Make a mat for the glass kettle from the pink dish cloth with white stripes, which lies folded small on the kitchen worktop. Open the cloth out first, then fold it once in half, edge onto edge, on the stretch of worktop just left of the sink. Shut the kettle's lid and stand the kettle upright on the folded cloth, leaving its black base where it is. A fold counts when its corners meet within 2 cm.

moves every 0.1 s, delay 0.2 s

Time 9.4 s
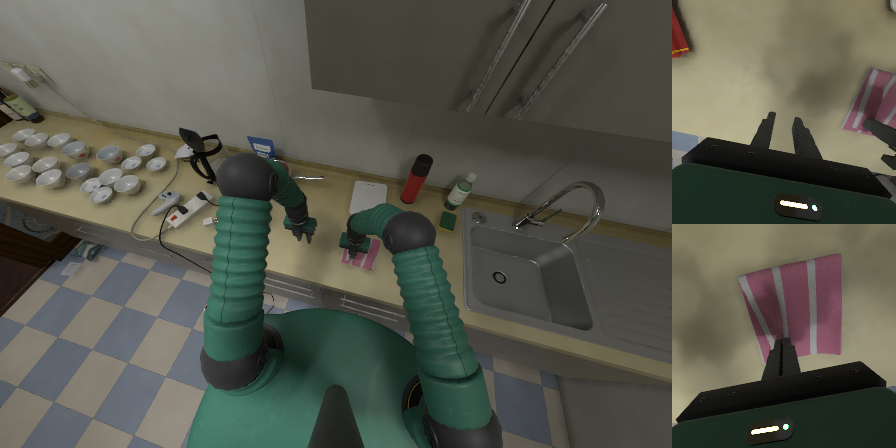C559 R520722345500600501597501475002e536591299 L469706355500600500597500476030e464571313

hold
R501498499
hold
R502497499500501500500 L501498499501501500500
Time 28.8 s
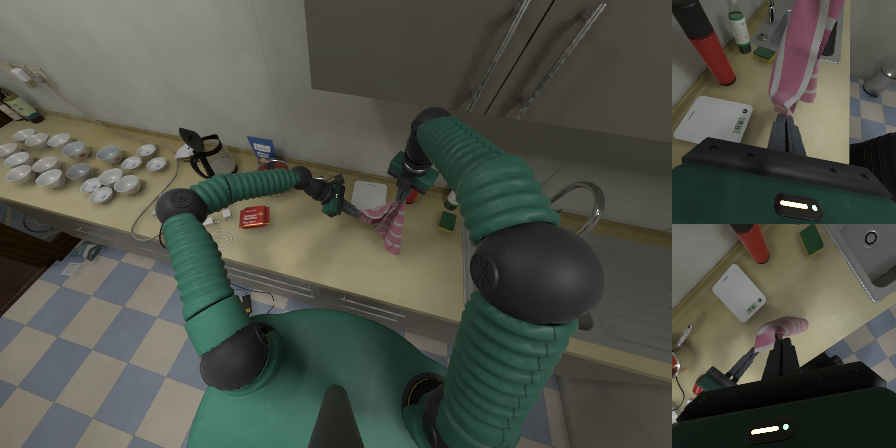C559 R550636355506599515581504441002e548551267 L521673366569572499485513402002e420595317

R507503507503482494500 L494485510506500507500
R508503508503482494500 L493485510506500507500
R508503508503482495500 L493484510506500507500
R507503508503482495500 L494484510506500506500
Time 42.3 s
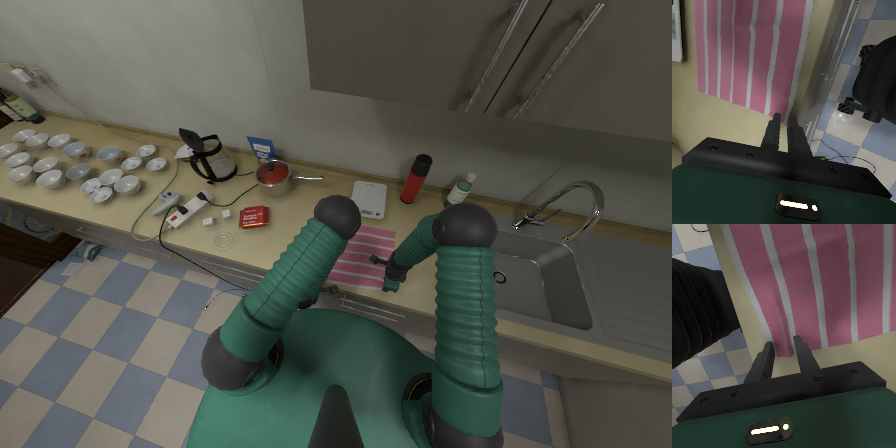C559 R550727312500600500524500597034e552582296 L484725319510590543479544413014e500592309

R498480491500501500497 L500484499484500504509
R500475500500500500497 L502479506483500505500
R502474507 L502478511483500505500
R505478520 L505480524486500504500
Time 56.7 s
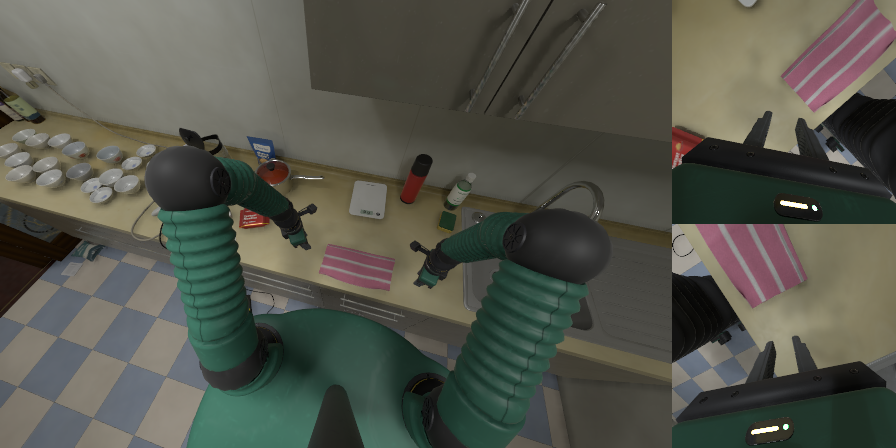C559 R579700313501600503552497585030e569561278 L471689347516598513539505408042e450555298

R522489499498508501500 L488479516499485495500
R514493499499505500500 L493486510500491497500
R505496500 L497494503500497499503
hold
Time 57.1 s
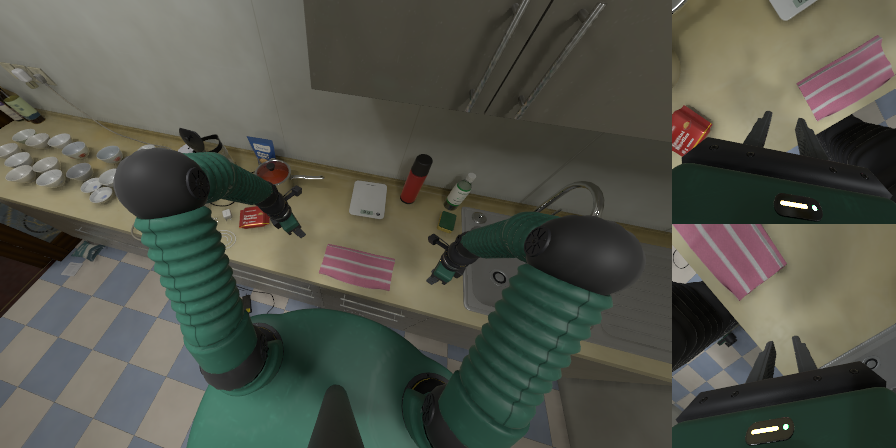C559 R589696314500600500562500578030e573561276 L466681355521597515558500418042e447553295

hold
hold
hold
hold
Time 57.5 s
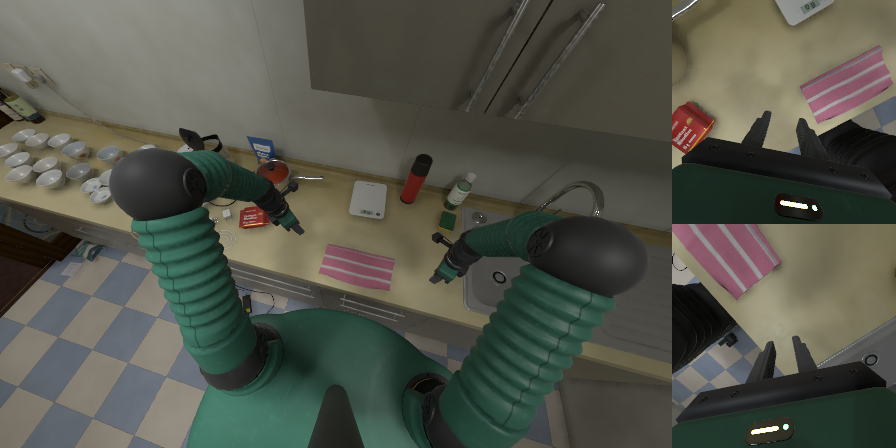C559 R589696314500600500563500578030e572560276 L465680355521597515558500419045e447553295

hold
L501499498
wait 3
B500503500
B500510500
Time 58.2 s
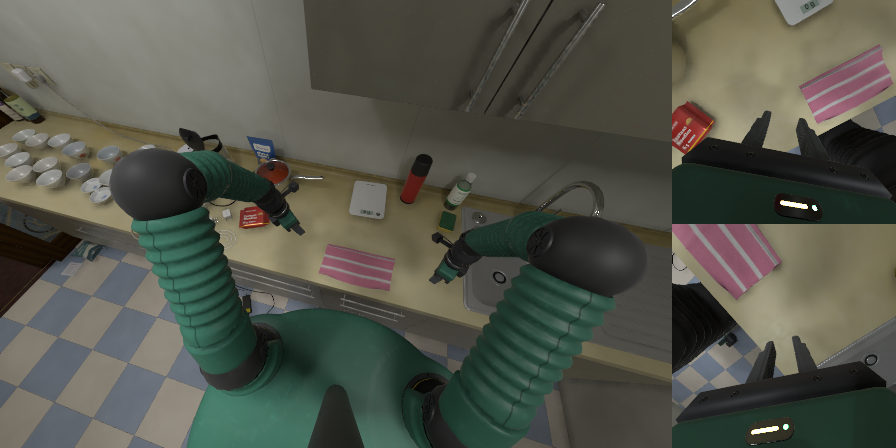C559 R589696314500600500563500578030e572560276 L465680355521597515558500419045e447553295

L498499499 B500520500
B500530500
B500539501
B501547501
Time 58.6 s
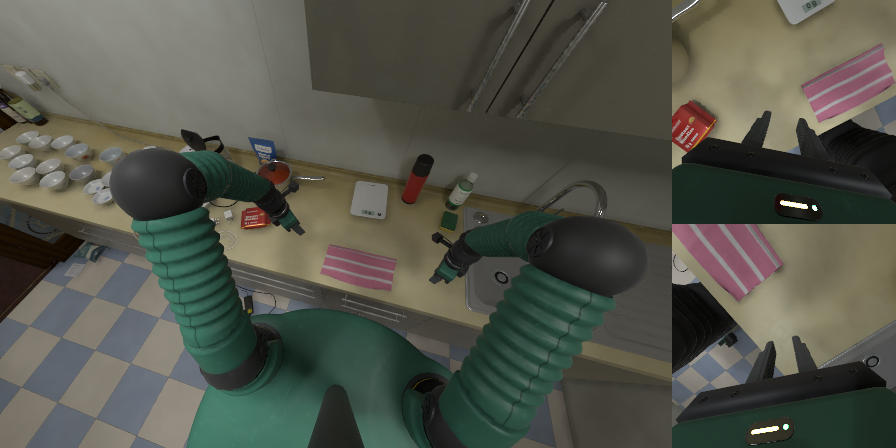C558 R587696314499600500563500578030e566560277 L463680355520597516558501419045e441553296

B501554500
B500559500
B500563501
B501565501
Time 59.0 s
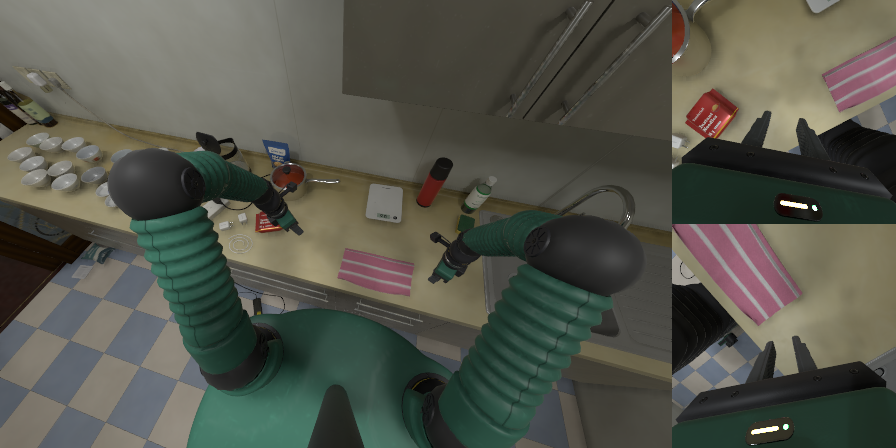C559 R587696314500600500563500578030e566560277 L464680355521597515558500419045e441554296

B501566501
B500565501
B500563501
B501559501
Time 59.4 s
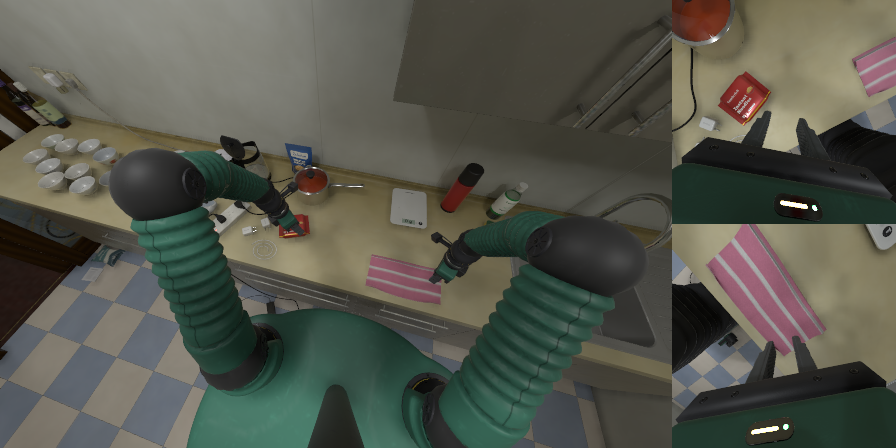C559 R589696314500600500563500578030e568560277 L465680355521597515558500419045e443553296

R501499498 B501553500
B500546500
B500538501
B500528501
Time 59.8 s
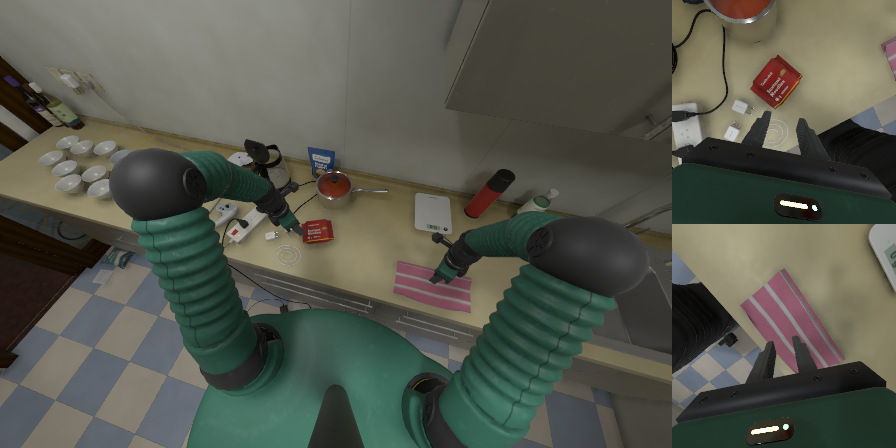C559 R590695313501600500563500578030e572560276 L466681355521597515558500419045e447553295

B500518500
B500509500
hold
hold
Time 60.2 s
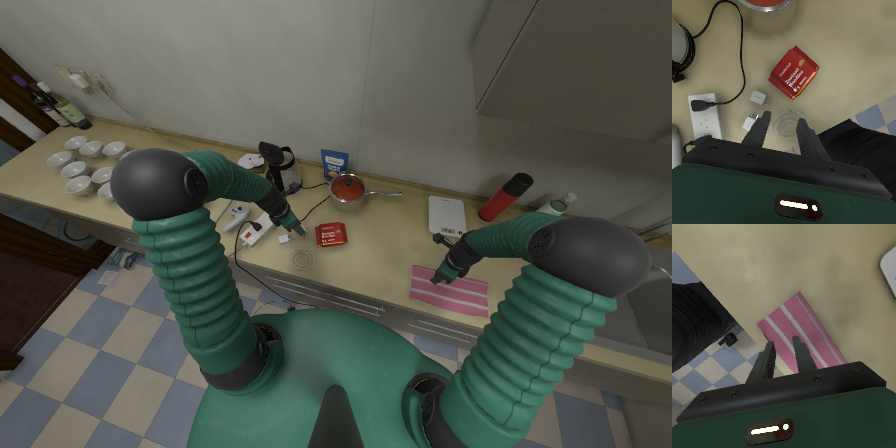C559 R591695313501600500563500578030e576561275 L468681354521596515558500419045e451553294

hold
hold
hold
hold
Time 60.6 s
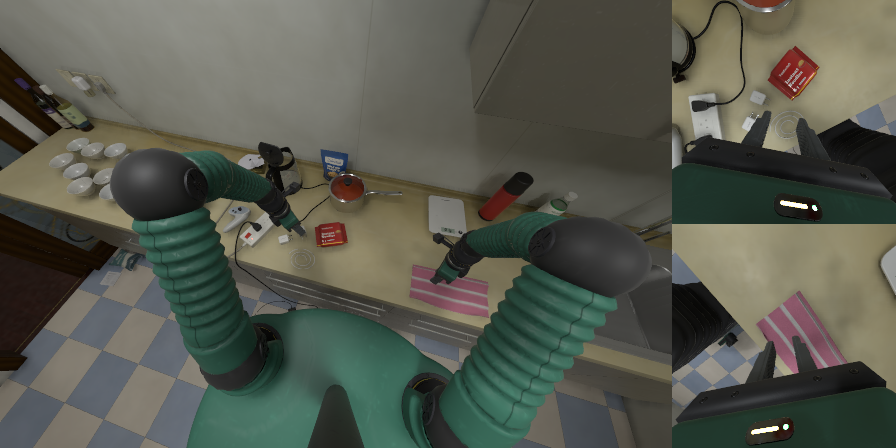C559 R589696313500600500563500578030e572561276 L466680355521597515558500419045e446553295

hold
hold
hold
L489492513504495497500
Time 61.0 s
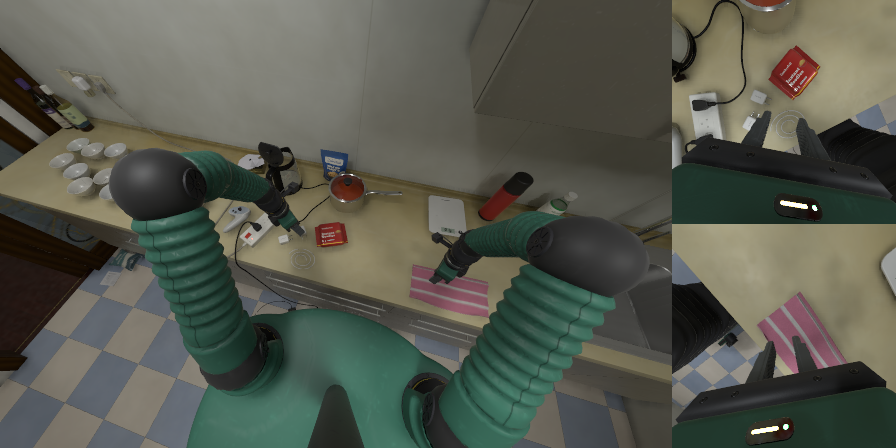C559 R589696313500600500563500578030e573560275 L465680355521597515558500419045e447553295

L476486527508490494500
L469483533510488493500
L468484533510489493500
L469483534510489492500
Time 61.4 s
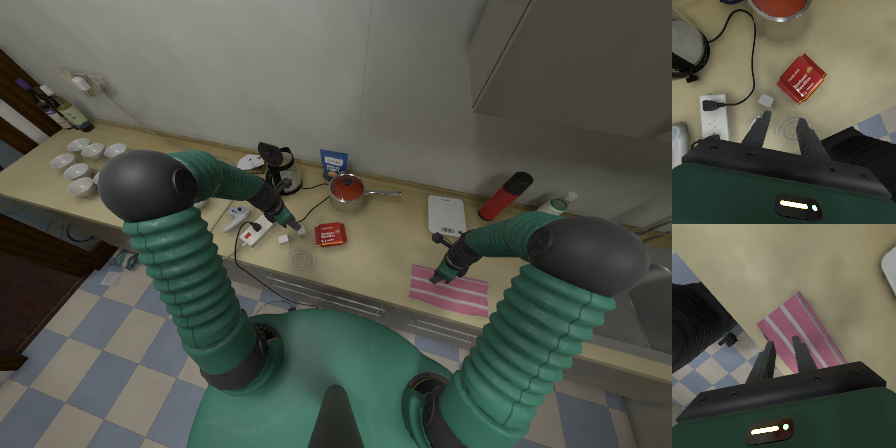C559 R589696314500600500563500578030e572560276 L459677362524594524566503425045e439554294

L470483533510488492500
L470483533510488493500
L470482533510488493500
L470482533511488493500
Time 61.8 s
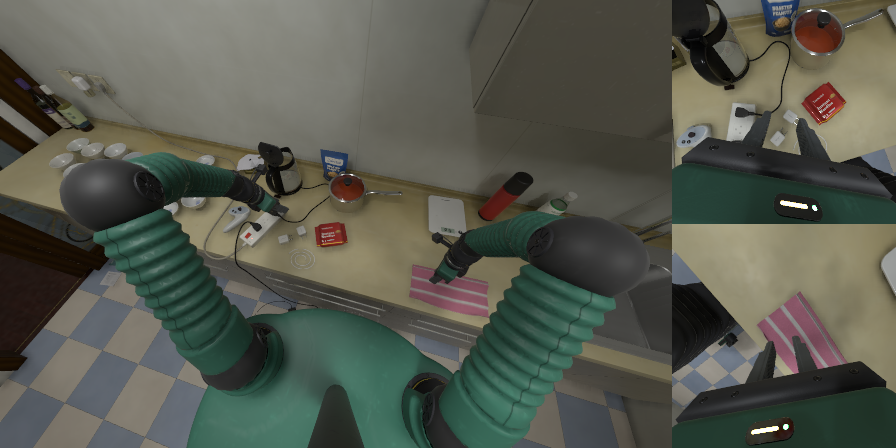C559 R589696313500600500563500578030e573560275 L446671377528587541578504438045e428557292

L469482532511488493500
L469482532511488492500
L470482533510488492500
L470482533510488493500
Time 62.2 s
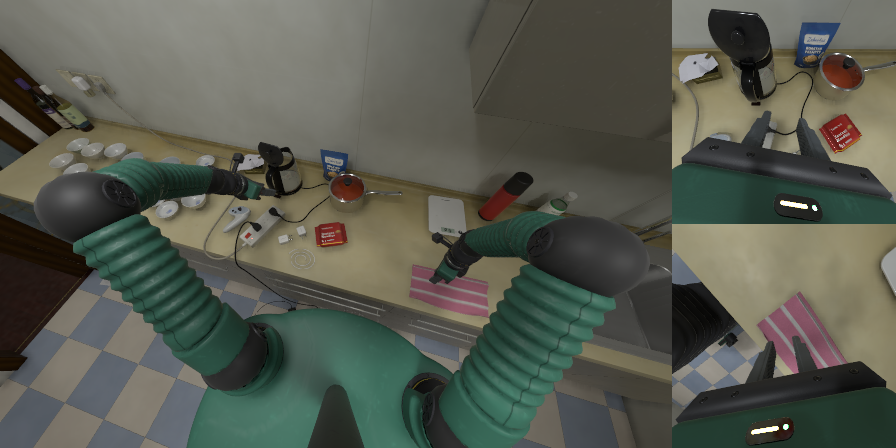C559 R589696314500600500563500578030e573560276 L433664391527577558588504453045e417562291

L472483530510489494500
L482488518507493496500
L494494506
hold
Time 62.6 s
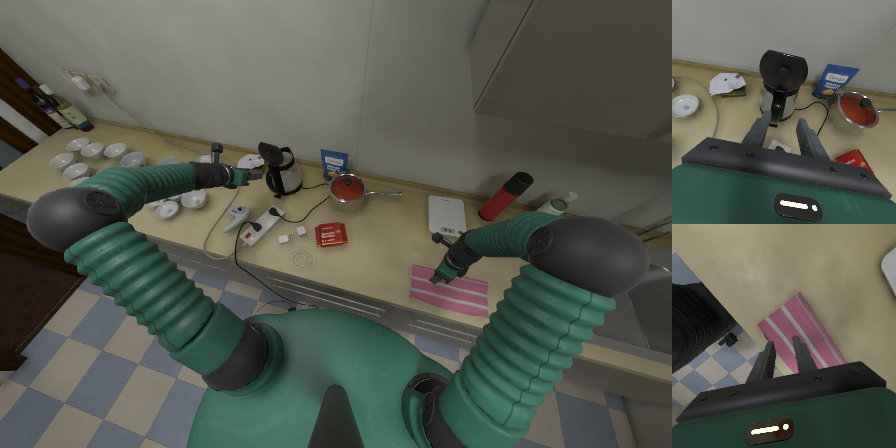C559 R589696313500600500563500578030e573560275 L420658405524566572595500468045e409569290

hold
hold
hold
hold
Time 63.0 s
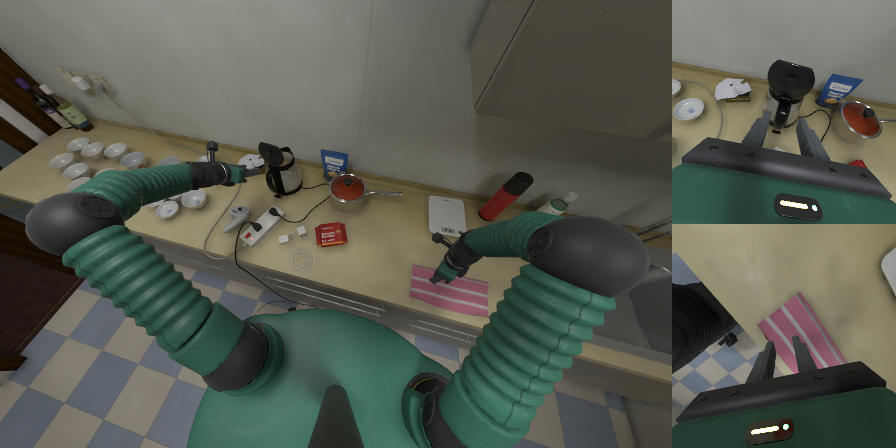C559 R589696313500600500563500578030e573560275 L420657405524564573595500469045e409569290

L502498498
hold
hold
hold
L508501516
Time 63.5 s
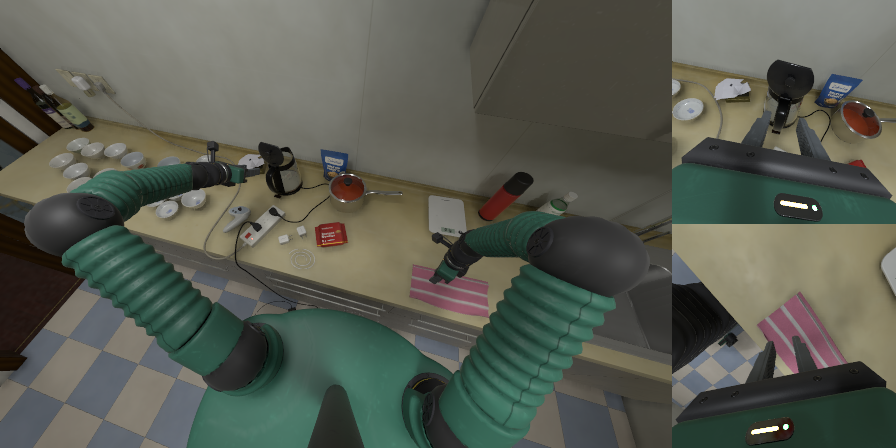C559 R589696313500600500563500578030e573560275 L420657405524564573595500469045e409569290

L515503533
L519504541500501500500
L519504541
L518503540
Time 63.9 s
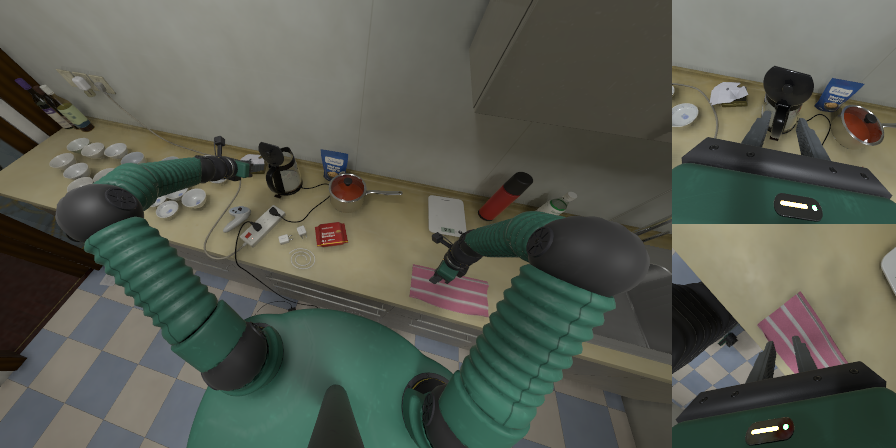C559 R589696314500600500563500578030e573560276 L425659417525565572595500468045e414573301

L516502537501500500500
L513500530
L510500523
L509501520
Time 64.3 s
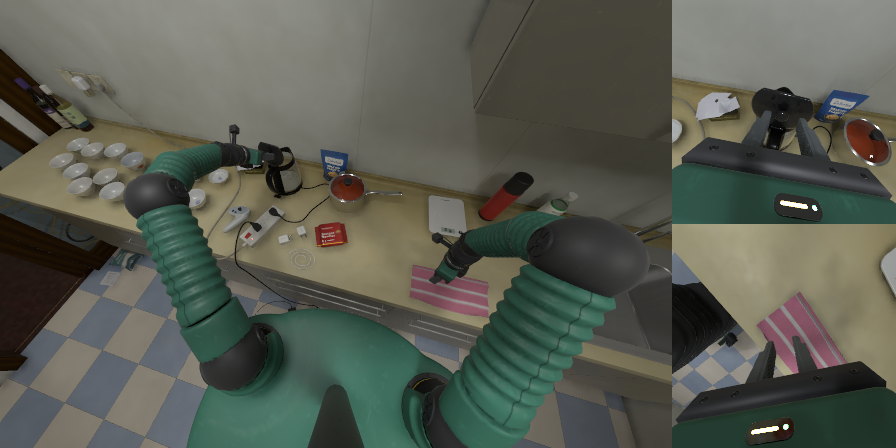C559 R589696313500600500563500578030e573560275 L431661432526565572594499467045e423582313

L509502519
L508504519
L506505514500500501507
L499503491496500502500
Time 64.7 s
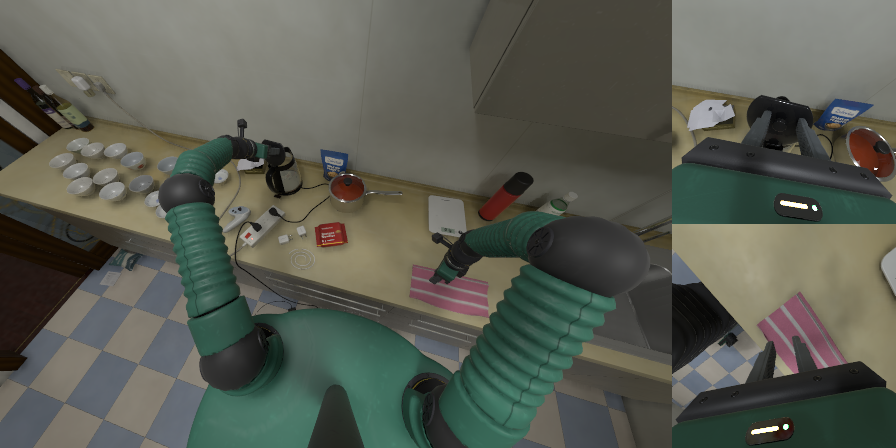C559 R589696313500600500563500578030e573560275 L434663441526564572594499467045e429591319

L490501467492500503512e503475490
L485500455490500504500
L485505454490500504500
L488517463491500503500
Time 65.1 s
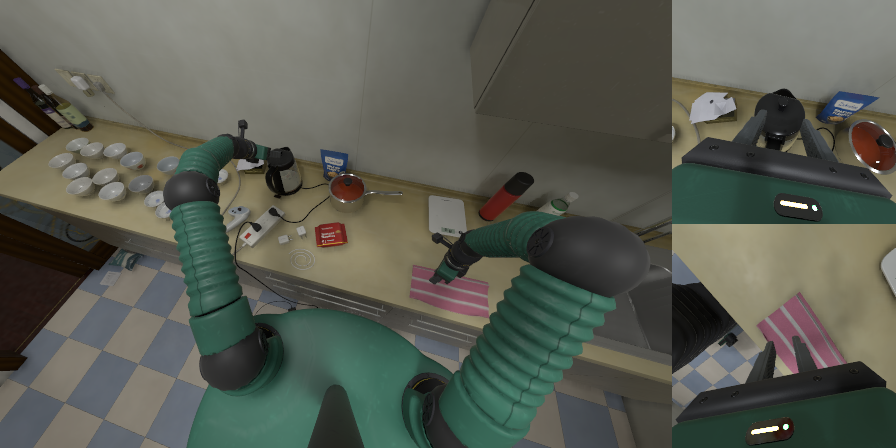C559 R589696313500600500563500578030e573560275 L431665432523572566594500467059e430584316

L491529472492500503500
L493538478493500503500
L494539482494500502500
L497524488496500501500
